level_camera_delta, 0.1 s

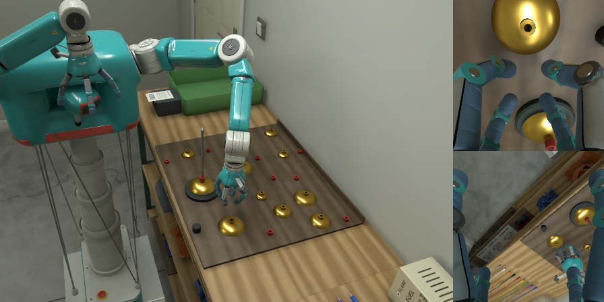R -341 543 952, 0 100 0, 94 0 34, 126, tips 0 -73 123, 72 0 123, 0 72 123, -72 0 123. L 40 901 965, -7 100 -2, -41 -5 -91, 37, tips 0 25 124, 24 0 123, 0 -25 123, -24 0 123. Base. Camera 998, 2 60 80, 100 -3 0

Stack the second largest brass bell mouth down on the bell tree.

R500500500t500500500m500500500 L508515471502500493500t500500500i501500500m500500500r500500500 B500500500
